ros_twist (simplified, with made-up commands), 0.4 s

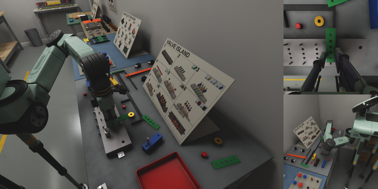R 496 -45 70, 0 0 -100, -1 -100 0, 25. Base. Camera 481 -460 517, 27 72 -64, 91 -40 -6

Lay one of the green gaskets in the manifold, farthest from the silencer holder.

twist: {linear: {x: -0.050, y: -0.001, z: 0.023}, angular: {x: 0.00, y: 0.00, z: 0.00}}
gripper: {position: 0.022}
cmd_vel: {linear: {x: 0.000, y: 0.000}, angular: {z: 0.000}}
